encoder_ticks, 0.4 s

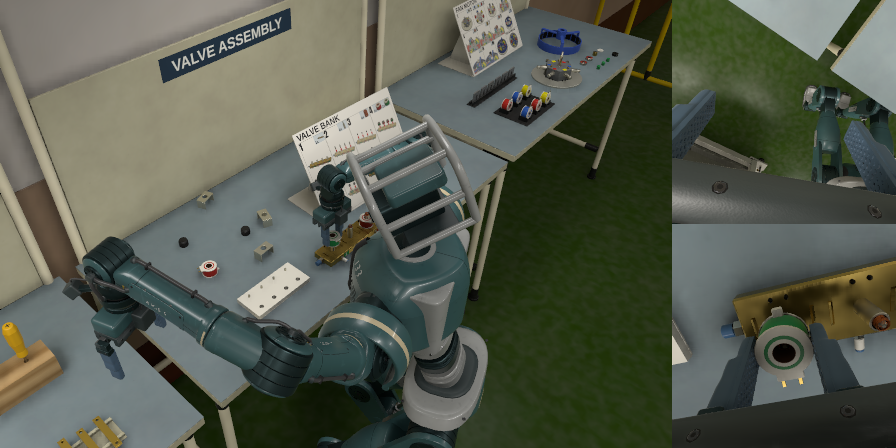R joints 79 72 -78 134 89 -94 81, 322 -263 892, -1 0 -100, -33 -94 0, 43. L joints -9 136 19 79 134 -102 6, 394 427 1189, 0 0 -100, 0 -100 0, 110. Torso joints 324. Base. Camera -177 885 2039, 29 -69 -66, -92 -39 0
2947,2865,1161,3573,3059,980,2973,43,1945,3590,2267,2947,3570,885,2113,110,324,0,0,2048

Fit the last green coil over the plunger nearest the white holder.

2905,2862,1136,3569,3004,1018,2970,38,1944,3590,2267,2946,3570,885,2113,110,324,0,0,2048
